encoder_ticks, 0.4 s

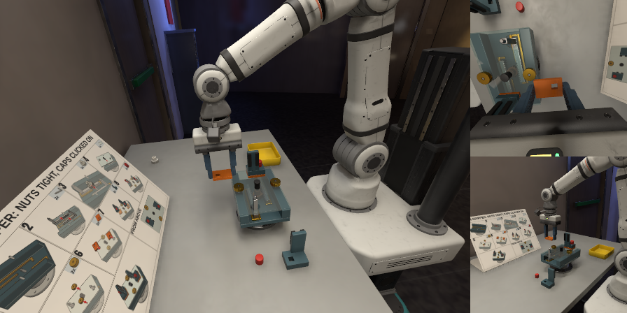R joints -4 5 115 1 61 94, 468 30 150, -1 1 -100, 100 -1 -1, 49. Torso joints 380. Base. Camera 481 508 474, -9 -86 -51, -99 14 -6
2005,2104,3358,2056,2737,3116,49,380,0,0,2048

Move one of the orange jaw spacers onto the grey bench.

2070,2223,3348,2052,2625,3052,39,380,0,0,2048
